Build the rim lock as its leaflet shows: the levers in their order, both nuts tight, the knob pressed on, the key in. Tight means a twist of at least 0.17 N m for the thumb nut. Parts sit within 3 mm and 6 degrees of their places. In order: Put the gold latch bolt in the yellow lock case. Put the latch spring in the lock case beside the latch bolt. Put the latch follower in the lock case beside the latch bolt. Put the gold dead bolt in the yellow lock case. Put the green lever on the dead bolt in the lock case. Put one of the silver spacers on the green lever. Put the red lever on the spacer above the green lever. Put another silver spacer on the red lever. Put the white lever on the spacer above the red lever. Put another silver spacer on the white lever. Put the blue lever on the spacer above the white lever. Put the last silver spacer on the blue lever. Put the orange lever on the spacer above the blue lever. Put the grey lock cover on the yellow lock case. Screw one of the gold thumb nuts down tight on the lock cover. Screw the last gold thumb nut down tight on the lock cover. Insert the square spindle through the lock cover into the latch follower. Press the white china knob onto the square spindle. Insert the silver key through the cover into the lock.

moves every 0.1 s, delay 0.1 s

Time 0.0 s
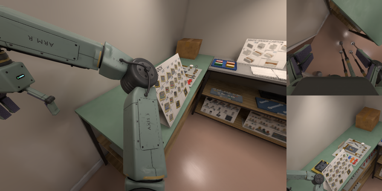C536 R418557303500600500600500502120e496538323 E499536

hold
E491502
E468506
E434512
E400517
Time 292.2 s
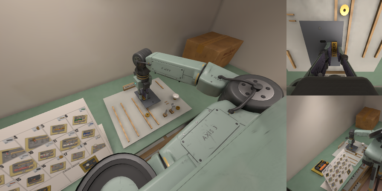C548 R499619354499600500414499449016e563551290 E470548

hold
R497496501500498500500
R493492502500495500500
R487485503500490500500
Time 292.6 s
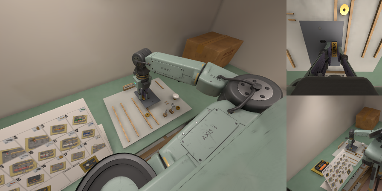C548 R497618354499600500416499446016e562550291 E470548

R483481504500485500500
R479479504500483500500
R478482503500482499500
R476486501501481500500
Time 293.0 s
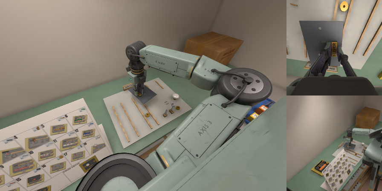C548 R489610356499600499430499428016e558548297 E470548

R477492499501481500500
R478496498500481500500
R479498498500482500500
R478498498500482500500
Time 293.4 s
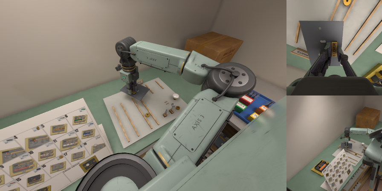C548 R480608355500600500452499412016e553549302 E470548

R478497498501482500500
R479498497501482500500
R478498497500481500500
R478498497500481500500
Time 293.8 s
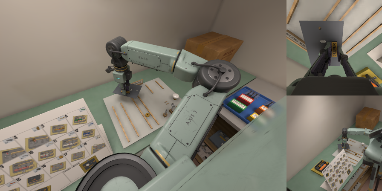C548 R471607354500600500477500403016e549550307 E470548

R478498498500481501500
R479498497501482501500
R479497497501482500500
R479497497501481500500
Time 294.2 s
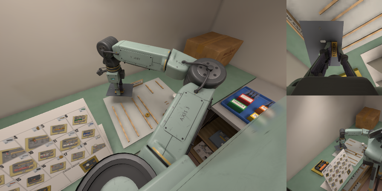C548 R462607353499600500504500400016e543551312 E470548

R479498497500481500500
R478499497500481500500
R478499497501482500500
R476499495501484500500
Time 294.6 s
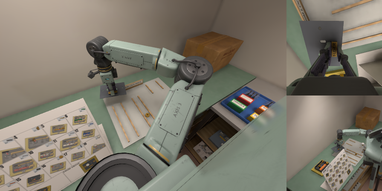C548 R453606352500600500531500405016e537553317 E470548

R474499491500486500500
R468499485500490500500
R463499480501494501500
R460499477501497501500
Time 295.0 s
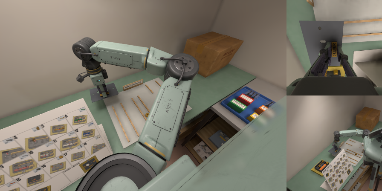C548 R440606346500600500545501411016e527552322 E470548

R459499475500498500500
R458500474500498500500
R459499475500498500500
R458499475
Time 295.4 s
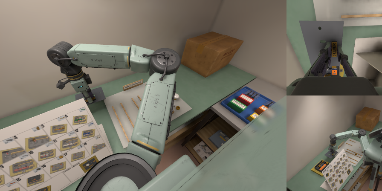C548 R423606336500600500548500412016e513550327 E470548

R458499475500498500500
R457500474
R458500475501498501500
R459500476
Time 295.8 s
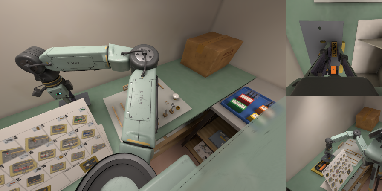C548 R405607325500600500550500413016e495549329 E470548

R461501478501498501500
R465503480
R472506484
R478508487
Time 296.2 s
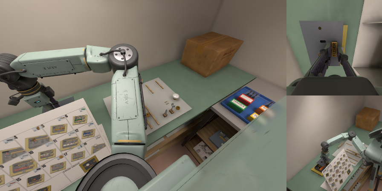C548 R391608317500600501551501414016e481549329 E470548

R483509490
R489507493
R493504496
R497502498
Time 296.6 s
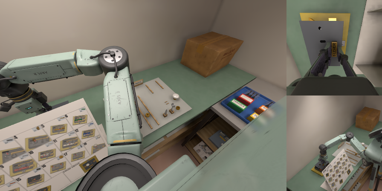C548 R386612314500600501551501414016e475550328 E470548

R499500499
hold
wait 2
R500500500
R500500500500500499500
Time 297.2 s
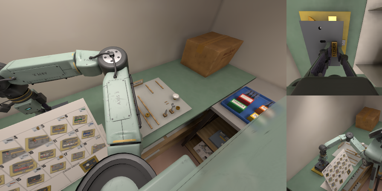C548 R385612314500600501551501414016e475550328 E470548

R500501501499500499500
R500502501
R500503501
R500503500
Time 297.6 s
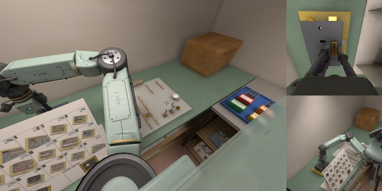C548 R385613314501600500551500414016e474551328 E470548

R500502500
R500502500
hold
R500500500
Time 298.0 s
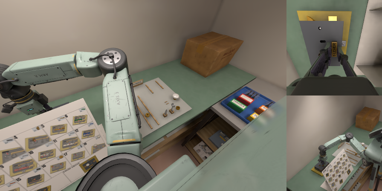C548 R385614314501600500551500414016e474552329 E470548

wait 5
R500500500
hold
R500501499
R500502499
